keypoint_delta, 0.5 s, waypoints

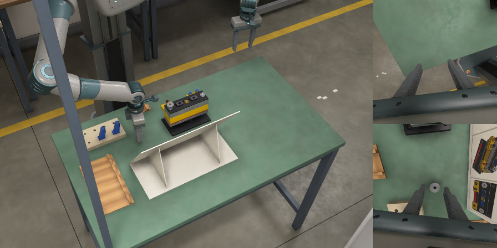R -179 1462 1162, -1 100 0, 26 0 -97, 48. L 288 1318 1581, 0 100 0, -96 0 -29, 68. Base. Camera 1506, 1 77 64, 100 -2 0

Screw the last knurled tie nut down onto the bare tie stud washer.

R499520501487501493517500504 L500500500 B500500500
